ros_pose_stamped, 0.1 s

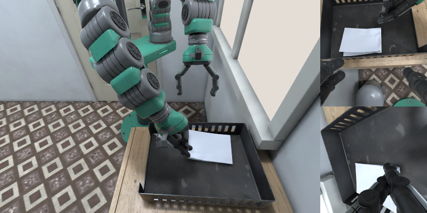R 804 -353 895, 48 31 -82, -69 -44 -57, 0, tips 0 25 142, 12 24 158, -12 19 156. L 702 -214 974, 33 -34 -88, -80 -60 -6, 92, tips 0 56 145, 12 -54 146, -12 -54 146. Camera 963 -591 1326, -57 46 -68, 68 73 -7
right_pose: {position: {x: 0.8038, y: -0.3526, z: 0.8950}, orientation: {x: -0.835, y: 0.460, z: -0.145, w: 0.263}}
right_gripper: {position: 0.0000}
right_thumb: {thumb_x: 0.0000, thumb_y: 0.0246, thumb_z: 0.1416}
right_index: {index_x: 0.0115, index_y: 0.0244, index_z: 0.1578}
right_middle: {middle_x: -0.0115, middle_y: 0.0188, middle_z: 0.1557}
left_pose: {position: {x: 0.7022, y: -0.2142, z: 0.9737}, orientation: {x: 0.865, y: -0.439, z: 0.229, w: 0.080}}
left_gripper: {position: 0.0924}
left_thumb: {thumb_x: 0.0000, thumb_y: 0.0556, thumb_z: 0.1453}
left_index: {index_x: 0.0115, index_y: -0.0541, index_z: 0.1464}
left_middle: {middle_x: -0.0115, middle_y: -0.0538, middle_z: 0.1464}

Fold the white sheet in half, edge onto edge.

right_pose: {position: {x: 0.8038, y: -0.3527, z: 0.8952}, orientation: {x: -0.836, y: 0.460, z: -0.144, w: 0.263}}
right_thumb: {thumb_x: 0.0000, thumb_y: 0.0352, thumb_z: 0.1339}
right_index: {index_x: 0.0115, index_y: 0.0124, index_z: 0.1548}
right_middle: {middle_x: -0.0115, middle_y: 0.0106, middle_z: 0.1542}
left_pose: {position: {x: 0.7021, y: -0.2144, z: 0.9738}, orientation: {x: 0.865, y: -0.439, z: 0.229, w: 0.080}}
left_thumb: {thumb_x: 0.0000, thumb_y: 0.0550, thumb_z: 0.1455}
left_index: {index_x: 0.0115, index_y: -0.0543, index_z: 0.1463}
left_middle: {middle_x: -0.0115, middle_y: -0.0538, middle_z: 0.1459}
